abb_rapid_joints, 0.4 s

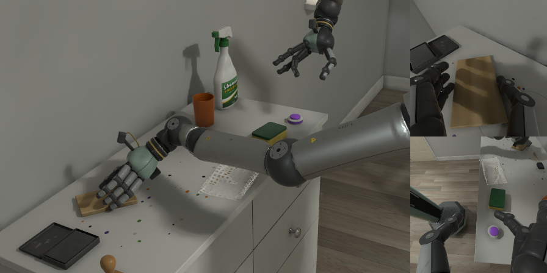R joints 105 59 -106 86 -61 53 126, 557 -242 171, -8 76 -64, 100 9 -1, 59, tips 0 -39 145, 23 102 129, 0 37 147, -23 100 132. L joints 59 15 -58 44 17 -71 147, 842 360 27, 53 67 -52, 70 -69 -18, 89, tips 0 44 149, 23 -63 147, 0 -63 146, -23 -55 148. Torso joints 720. Camera -35 1238 776, 49 -75 -45, -85 -52 -5
T_ROB_R: MoveAbsJ [105.0,59.3,-105.9,86.2,-61.3,53.1,125.5], vmax, fine, tool0;
T_ROB_R: g_MoveTo 59.0;
T_ROB_R: Set_thumb [0.0,-39.3,145.1];
T_ROB_R: Set_index [23.0,102.3,129.0];
T_ROB_R: Set_middle [0.0,37.4,146.7];
T_ROB_R: Set_ring [-23.0,100.0,131.5];
T_ROB_L: MoveAbsJ [59.2,15.3,-57.7,43.6,17.1,-71.3,147.5], vmax, fine, tool0;
T_ROB_L: g_MoveTo 89.4;
T_ROB_L: Set_thumb [0.0,44.2,148.5];
T_ROB_L: Set_index [23.0,-62.5,146.5];
T_ROB_L: Set_middle [0.0,-62.9,146.4];
T_ROB_L: Set_ring [-23.0,-55.0,148.1];
Set_torso [720.3];

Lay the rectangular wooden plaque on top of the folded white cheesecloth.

T_ROB_R: MoveAbsJ [105.0,59.1,-106.0,86.0,-61.2,53.2,125.5], vmax, fine, tool0;
T_ROB_R: g_MoveTo 59.7;
T_ROB_R: Set_thumb [0.0,-39.7,145.2];
T_ROB_R: Set_index [23.0,102.4,128.9];
T_ROB_R: Set_middle [0.0,37.7,146.7];
T_ROB_R: Set_ring [-23.0,103.3,128.2];
T_ROB_L: MoveAbsJ [59.5,14.6,-57.7,42.1,17.1,-70.9,147.8], vmax, fine, tool0;
T_ROB_L: g_MoveTo 62.9;
T_ROB_L: Set_thumb [0.0,16.0,145.6];
T_ROB_L: Set_index [23.0,-62.6,146.3];
T_ROB_L: Set_middle [0.0,-63.0,146.3];
T_ROB_L: Set_ring [-23.0,-36.8,148.9];
